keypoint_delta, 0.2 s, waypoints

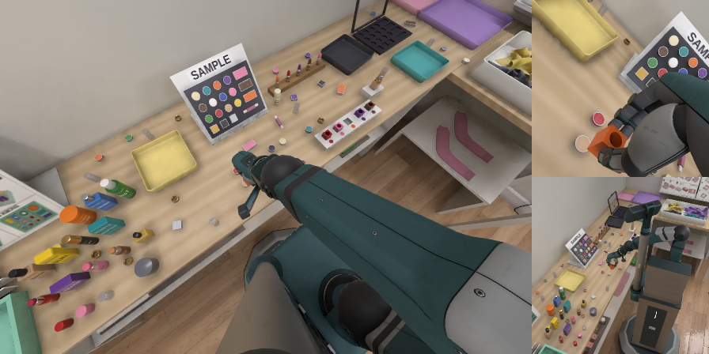R -51 497 193, 0 100 0, -61 0 79, 20, tips 15 29 124, 21 63 126, 5 63 125. Base. Head 52 69. Camera 606, 0 93 36, 100 0 0

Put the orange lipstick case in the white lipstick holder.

R499500499491501512508501489t501516495i499492497m500492497 B503500484
